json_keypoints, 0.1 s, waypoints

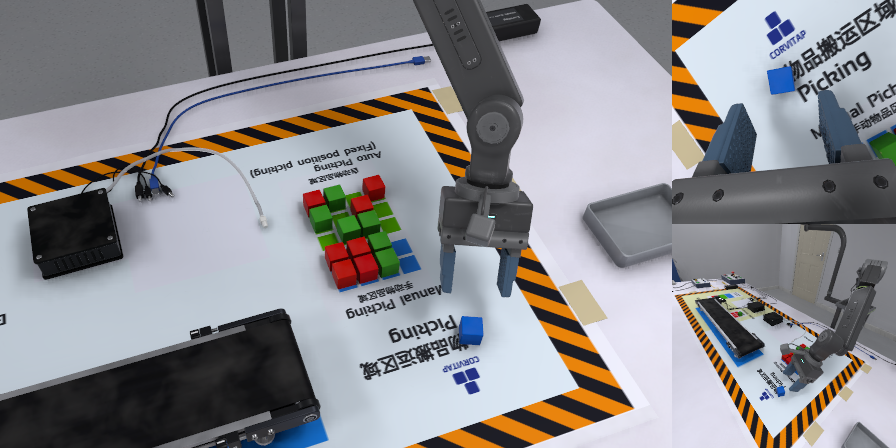R 664 107 67, 49 -21 -84, -40 -92 0, 56. Camera 1034 -196 731, -59 21 -78, 32 95 1
{"arm": {"points": [604.5, 132.4, 168.2, 679.0, 141.5, 67.2, 648.6, 71.9, 67.1]}}

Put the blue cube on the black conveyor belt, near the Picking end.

{"arm": {"points": [609.3, 129.7, 165.5, 683.4, 138.9, 64.1, 652.9, 69.3, 64.0]}}
